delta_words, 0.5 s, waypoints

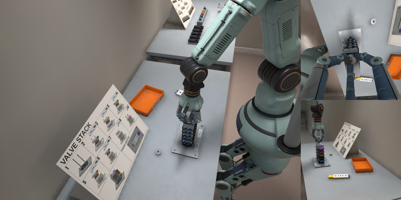R 122 706 622, 1 100 1, -56 0 83, 21, tips 0 -18 146, 16 10 146, -17 8 146. Base. Camera 887, -4 68 73, 100 6 0

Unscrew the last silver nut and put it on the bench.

R up 1 tipnear 1 ccw 68 close 15t500513494i483489490m519493490
